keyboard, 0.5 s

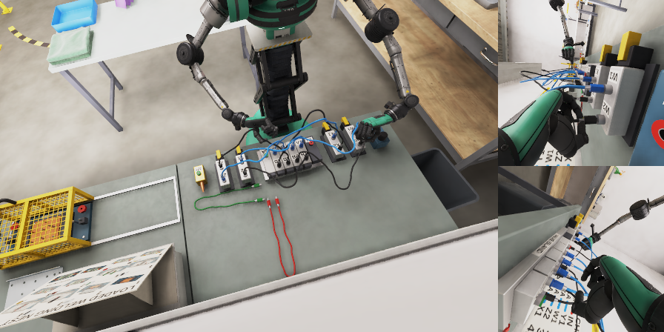R 15 874 567, 47 17 -87, 88 -7 46, 10, tips 17 29 106, 18 65 107, 6 43 74, -10 40 66, -21 39 59. L 401 899 549, -30 71 -64, 95 24 -17, 0, tips 16 -34 107, 20 -54 107, 6 -43 70, -10 -40 63, -21 -39 57. Base. Camera 992, -8 89 45, 100 9 0

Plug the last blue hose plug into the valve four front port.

R> x1 L> x1 thumb 0 -2 0 index 1 0 0 middle 0 0 -4 ring 0 0 -4 little 0 0 -3
